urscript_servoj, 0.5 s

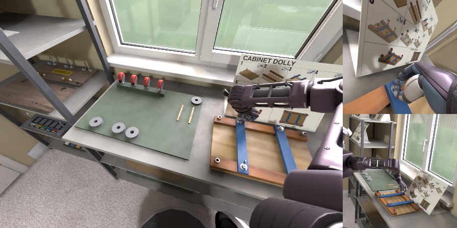R joints 110 66 -140 103 60 -81 134, 427 -438 64, 0 0 -100, 1 -100 0, 9, tips 3 28 103, 20 48 104, 5 51 104, -8 35 49, -18 34 45. Torso joints 582. Base. Head -15 49. Camera 126 -22 560, 63 -17 -75, -26 -97 0
servoj([1.9261, 1.1452, -2.4514, 1.7987, 1.0523, -1.4148, 2.3436])
rq_move(228)
set_thumb([0.003, 0.028, 0.103])
set_index([0.020, 0.048, 0.104])
set_middle([0.005, 0.051, 0.104])
set_ring([-0.008, 0.035, 0.049])
set_little([-0.018, 0.034, 0.045])
set_torso([0.582])
set_base([0.000, 0.000, 0.0000])
set_head([-0.2613, 0.8539])

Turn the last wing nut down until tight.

servoj([2.0041, 1.2491, -2.4667, 1.8881, 0.9292, -1.3478, 2.1011])
rq_move(222)
set_thumb([0.003, 0.026, 0.103])
set_index([0.021, 0.050, 0.105])
set_middle([0.005, 0.053, 0.104])
set_ring([-0.008, 0.035, 0.048])
set_base([0.000, 0.000, -0.0001])
set_head([-0.2593, 0.8542])
